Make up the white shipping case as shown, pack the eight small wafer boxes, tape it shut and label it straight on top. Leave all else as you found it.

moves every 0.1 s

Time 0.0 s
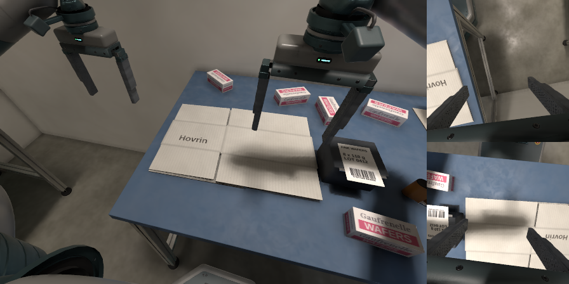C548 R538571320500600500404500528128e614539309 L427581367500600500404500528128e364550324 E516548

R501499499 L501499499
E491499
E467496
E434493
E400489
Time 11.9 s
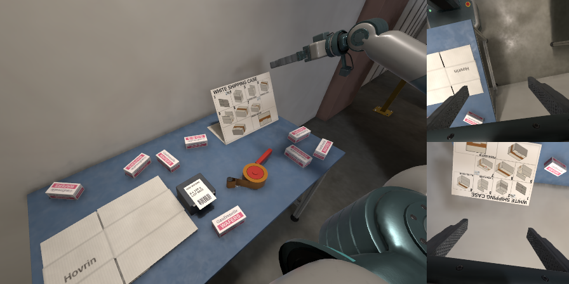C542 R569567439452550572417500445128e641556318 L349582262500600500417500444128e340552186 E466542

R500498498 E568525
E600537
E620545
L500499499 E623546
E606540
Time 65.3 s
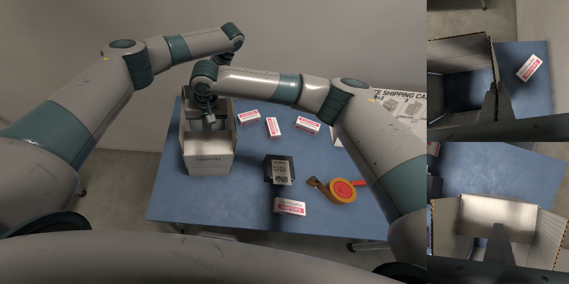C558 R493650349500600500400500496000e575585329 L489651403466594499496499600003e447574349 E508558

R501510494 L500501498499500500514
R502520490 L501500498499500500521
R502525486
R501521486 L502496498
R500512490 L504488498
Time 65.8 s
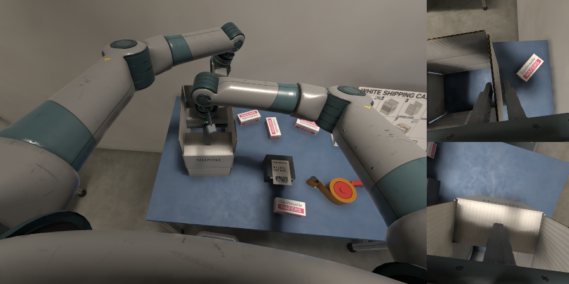C558 R493657346500600500400500497000e576589327 L490651403466594498496500600024e448574349 E508558

R500506493 L507479498
L509472499
L510470499501499500503
L507469499501495499500
L504469499502490498493e503483503
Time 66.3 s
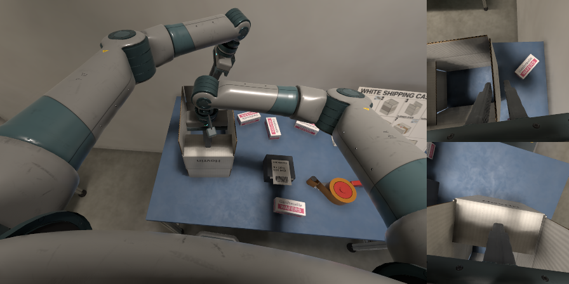C558 R493658345500600501400500496000e576590327 L493642403466594499495499600027e450569350 E508558

L501469499502486498500
L500470499503484498500
L500478500503482497500
L500488501504480497495
L499496503504479496500
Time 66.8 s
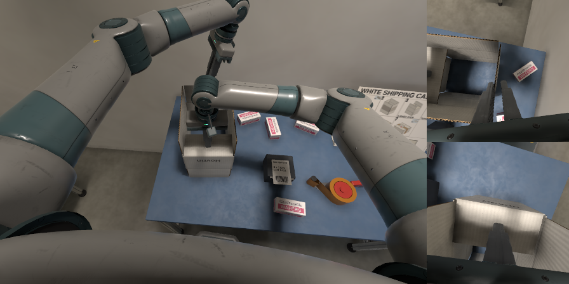C558 R493658345500600501400500496000e576590327 L493631404471596495469496595015e448564351 E508558

L499499504504479496500
L498499504504479496500
L498499504504479497495
L499499504504479497500
L499499504504478496500
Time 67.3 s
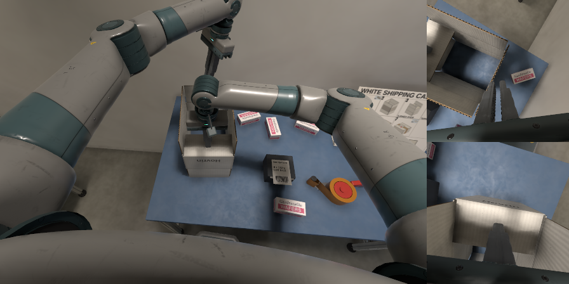C558 R493658345500600500400500496000e576590327 L493631406478597493441493581010e446565351 E508558

L499499504504478496500
L498499504504478496500
L499499504504479497500e498499500
Re500497501 L499499504504479496497
L499501503504479496504
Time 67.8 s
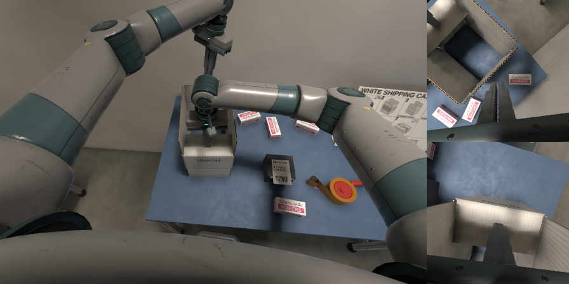C558 R493658345500600500400500496000e576590327 L492631408486599493419493558004e443565351 E508558

L498505501504479496500
L498509500504479496500
L498509500504479496495
L498509500504479496500
L499510500504478496500
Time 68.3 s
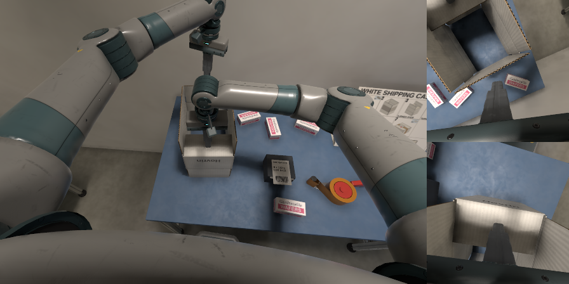C558 R493658345500600500400500496000e577589327 L492635409493600495405495531000e438569350 E508558

L499510500504478497500
L498510500504478497500
L498510500504479496500
L498509500504480496500
L499506500503486497500
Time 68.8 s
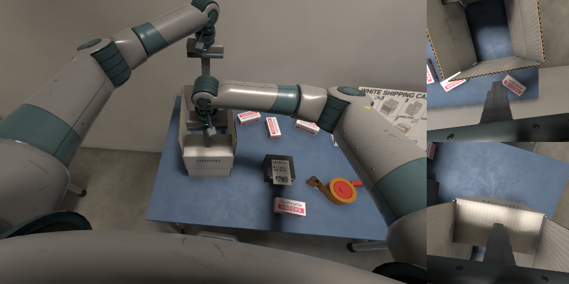C558 R493658345500600500400500496000e577589327 L491639410499600499400499500000e432574349 E508558

L499503499
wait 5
L501499498
hold
hold
R501500495 L501500486
R501500492 L501502475
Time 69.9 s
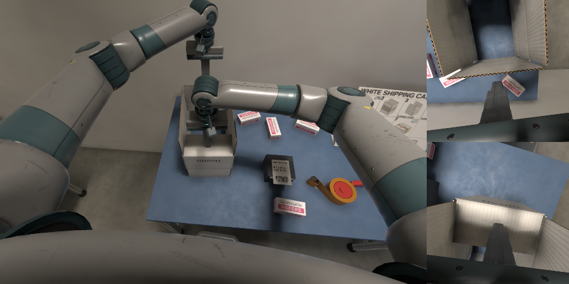C558 R493658344500600501400500496000e577589327 L491640409500600500400500496000e430575349 E508558

R501500492 L501502469
L501501471
L501502474
L501504476e491505497
L502508476
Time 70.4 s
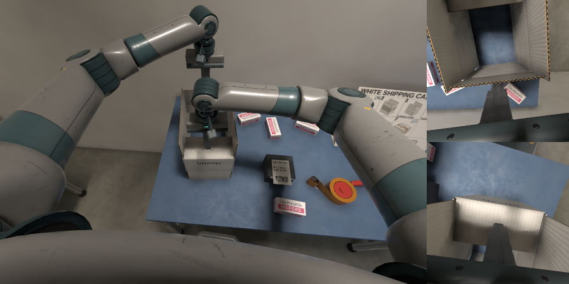C558 R494658343500600500400500496000e577590327 L491641399500600501400500496000e423579347 E508558

L501510477
L502513478
L502515479
L502517482
L501519485
